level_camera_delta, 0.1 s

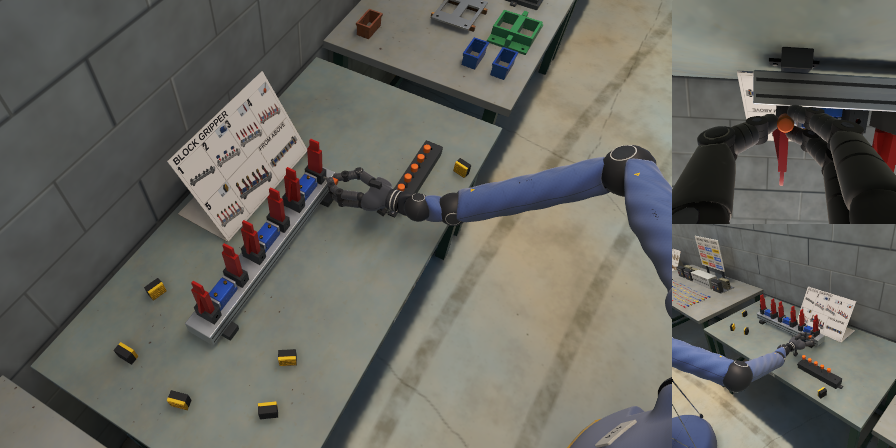R 5 1283 1051, -85 19 50, -51 -1 -86, 9, tips 0 -18 176, 15 14 178, -15 14 178. Base. Camera 1379, 0 82 57, 100 0 0

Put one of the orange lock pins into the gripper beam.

R492501505500500500491t500510496i500490496m500492497 B500500500
